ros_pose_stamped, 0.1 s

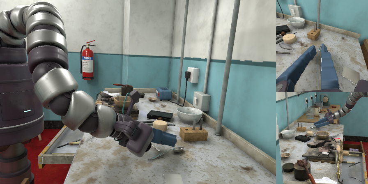R 755 206 46, 40 83 -38, 91 -32 26, 24. Camera 982 -275 304, -59 78 -20, 79 61 5
pose: {position: {x: 0.7546, y: 0.2059, z: 0.0458}, orientation: {x: -0.635, y: -0.535, z: -0.509, w: 0.227}}
gripper: {position: 0.0244}

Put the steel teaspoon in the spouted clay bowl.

pose: {position: {x: 0.7590, y: 0.2041, z: 0.0455}, orientation: {x: -0.645, y: -0.504, z: -0.525, w: 0.233}}
